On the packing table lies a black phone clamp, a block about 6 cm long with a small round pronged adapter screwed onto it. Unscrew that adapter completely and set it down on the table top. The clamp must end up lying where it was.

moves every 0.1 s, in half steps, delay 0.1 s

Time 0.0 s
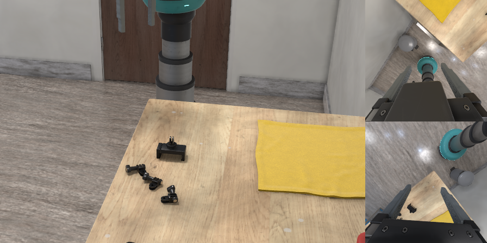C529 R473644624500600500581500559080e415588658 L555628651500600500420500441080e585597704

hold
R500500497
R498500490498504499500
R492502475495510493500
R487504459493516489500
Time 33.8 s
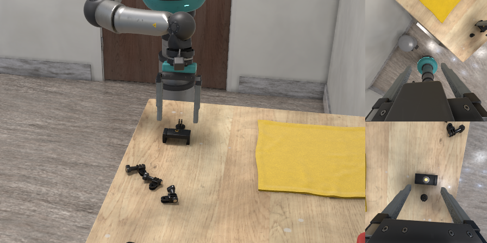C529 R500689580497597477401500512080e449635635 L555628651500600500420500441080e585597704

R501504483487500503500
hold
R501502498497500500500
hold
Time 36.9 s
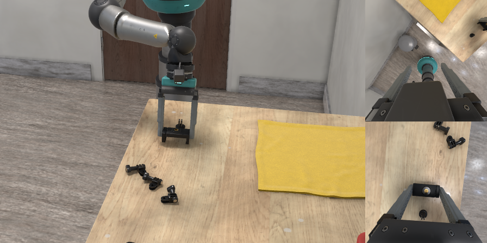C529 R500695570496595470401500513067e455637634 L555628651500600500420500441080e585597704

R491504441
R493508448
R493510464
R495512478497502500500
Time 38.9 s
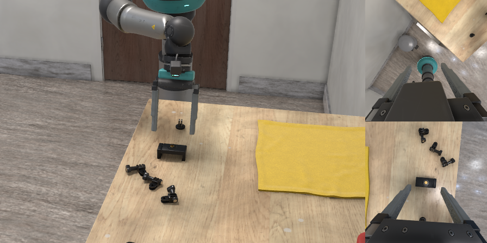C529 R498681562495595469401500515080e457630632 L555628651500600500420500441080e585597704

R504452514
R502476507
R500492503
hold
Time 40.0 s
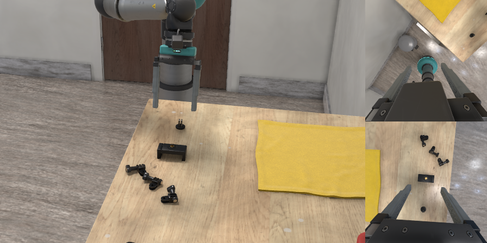C529 R499672564495595469401500515080e456628632 L555628651500600500420500441080e585597704

done
